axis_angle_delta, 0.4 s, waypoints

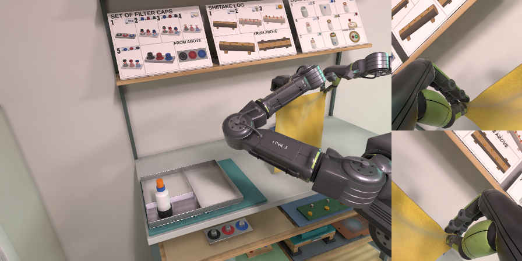R 513 -96 382, 49 0 -87, 85 24 47, 0, tips 15 36 124, 24 46 124, 7 48 126, -10 43 56, -22 42 51. L 508 118 381, 50 2 -87, -87 6 -49, 0, tips 15 -37 124, 25 -47 125, 6 -46 124, -10 -43 56, -22 -42 51. Base. Camera -330 694 699, 88 -23 -41, -28 -95 -9

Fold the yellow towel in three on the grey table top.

right position: 0.2 0.0 -0.2; gripper: 0.0; thumb: 0.4 3.4 -1.7; index: -0.6 -1.5 -0.8; middle: -0.3 -1.7 -1.1; ring: -0.1 0.0 0.0; little: 0.1 -0.1 0.1
left position: 0.2 0.0 -0.1; thumb: 0.5 -3.6 -1.8; index: -0.7 1.5 -0.8; middle: -0.2 1.4 -0.9; ring: -0.1 0.0 0.0; little: 0.1 0.1 0.0
base: 0.0 0.0 0.0
